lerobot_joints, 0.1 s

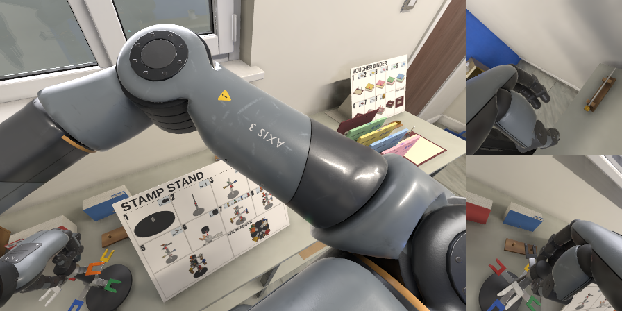R joints 116 3 -90 82 -97 92 -52, 381 194 201, 0 1 -100, 89 -46 0, 21, tips 16 25 123, 25 64 124, 6 62 124, -13 42 57. L joints 109 101 -117 100 -81 114 -14, 378 445 263, 0 0 -100, 91 -42 0, 42, tips 16 -18 123, 26 -76 124, 6 -76 124, -13 -40 67. Torso joints 620. Base. Camera 120 -40 626, 61 -35 -72, -49 -87 0
{"right_j1.pos": 115.7, "right_j2.pos": 3.5, "right_j3.pos": -89.7, "right_j4.pos": 81.8, "right_j5.pos": -96.7, "right_j6.pos": 92.3, "right_j7.pos": -52.4, "right_grip.pos": 22, "right_thumb_x.pos": 15.9, "right_thumb_y.pos": 25.1, "right_thumb_z.pos": 123.0, "right_index_x.pos": 25.0, "right_index_y.pos": 63.6, "right_index_z.pos": 124.3, "right_middle_x.pos": 5.6, "right_middle_y.pos": 62.0, "right_middle_z.pos": 124.2, "right_ring_x.pos": -13.5, "right_ring_y.pos": 42.0, "right_ring_z.pos": 57.0, "left_j1.pos": 109.4, "left_j2.pos": 101.5, "left_j3.pos": -117.2, "left_j4.pos": 99.6, "left_j5.pos": -81.1, "left_j6.pos": 113.9, "left_j7.pos": -14.1, "left_grip.pos": 44, "left_thumb_x.pos": 16.1, "left_thumb_y.pos": -17.7, "left_thumb_z.pos": 123.2, "left_index_x.pos": 26.2, "left_index_y.pos": -75.7, "left_index_z.pos": 124.2, "left_middle_x.pos": 5.6, "left_middle_y.pos": -76.3, "left_middle_z.pos": 124.1, "left_ring_x.pos": -13.1, "left_ring_y.pos": -40.4, "left_ring_z.pos": 66.6, "t1.pos": 619.6, "forward.pos": 0.0, "left.pos": 0.0, "turn_left.pos": 0.0}

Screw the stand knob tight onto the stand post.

{"right_j1.pos": 114.8, "right_j2.pos": -0.6, "right_j3.pos": -89.6, "right_j4.pos": 73.8, "right_j5.pos": -92.1, "right_j6.pos": 98.2, "right_j7.pos": -45.3, "right_grip.pos": 7, "right_thumb_x.pos": 18.9, "right_thumb_y.pos": 39.9, "right_thumb_z.pos": 119.3, "right_index_x.pos": 24.0, "right_index_y.pos": 55.9, "right_index_z.pos": 121.7, "right_middle_x.pos": 5.6, "right_middle_y.pos": 55.5, "right_middle_z.pos": 121.2, "right_ring_x.pos": -13.3, "right_ring_y.pos": 41.3, "right_ring_z.pos": 57.7, "left_j1.pos": 109.3, "left_j2.pos": 101.5, "left_j3.pos": -117.2, "left_j4.pos": 99.5, "left_j5.pos": -81.1, "left_j6.pos": 113.8, "left_j7.pos": -14.2, "left_grip.pos": 43, "left_thumb_x.pos": 16.3, "left_thumb_y.pos": -17.7, "left_thumb_z.pos": 123.2, "left_index_x.pos": 26.2, "left_index_y.pos": -76.6, "left_index_z.pos": 124.2, "left_middle_x.pos": 5.6, "left_middle_y.pos": -76.3, "left_middle_z.pos": 124.1, "left_ring_x.pos": -13.2, "left_ring_y.pos": -40.4, "left_ring_z.pos": 66.7, "t1.pos": 619.8, "forward.pos": 0.0, "left.pos": 0.0, "turn_left.pos": 0.0}
